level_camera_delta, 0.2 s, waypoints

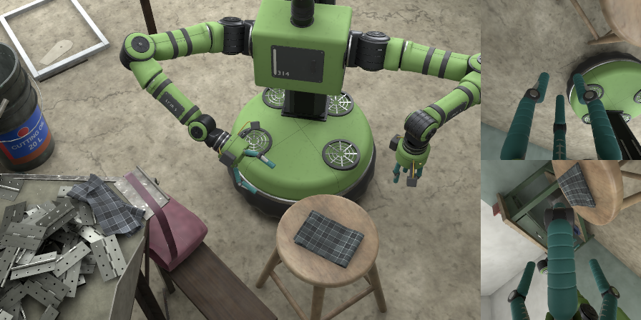R -9 1271 861, 79 34 -51, -28 94 19, 102. L 379 1335 883, 0 100 0, -96 0 -29, 41. Camera 1872, -6 81 58, 100 7 0

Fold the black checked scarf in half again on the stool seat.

done
